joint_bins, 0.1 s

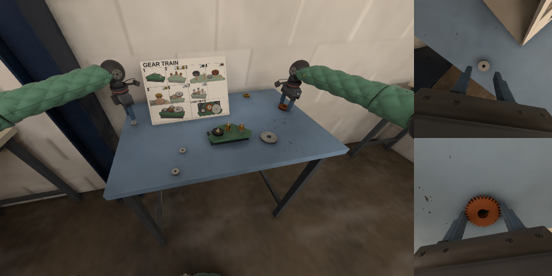R joints 86 46 -88 71 -93 88 -75, 950 -424 15, 0 0 -100, 98 18 0, 67. L joints 81 62 -78 104 86 -94 -4, 763 408 59, 0 0 -100, -71 -71 0, 44. Torso joints 583. Camera 147 4 488, 73 3 -68, 4 -100 0

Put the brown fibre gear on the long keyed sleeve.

129 128 129 128 129 129 128 132 128 128 128 128 128 128 128 103 128
